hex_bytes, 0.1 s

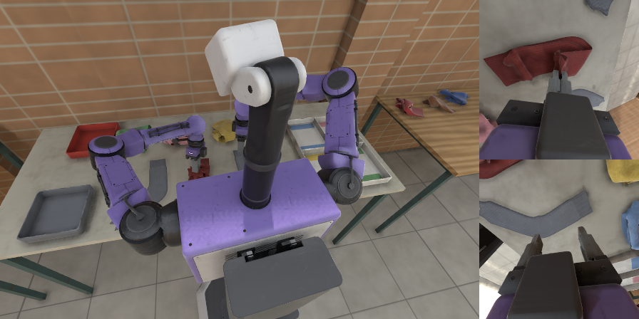R 33 710 703, 0 100 0, 14 0 99, 72. L -172 789 614, -7 95 -31, -27 -31 -91, 4. Base. Camera 1667, 2 76 65, 100 -3 0

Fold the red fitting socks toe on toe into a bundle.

8008008008008008003A980A78E8377C37F97B7FAD800800800
